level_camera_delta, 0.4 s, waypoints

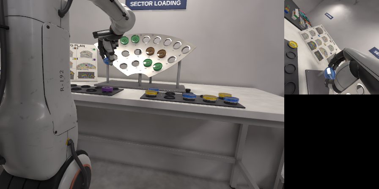R -188 -7 884, -4 83 55, -57 -47 67, 46, tips 21 33 176, 34 99 178, 8 100 177, -14 60 79, -31 59 72. Base. Camera 1007, 1 21 98, 100 -5 0

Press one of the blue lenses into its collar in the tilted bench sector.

R575497528520502501485t504537489i498481495m500482494r500500500l501500500 B500500500
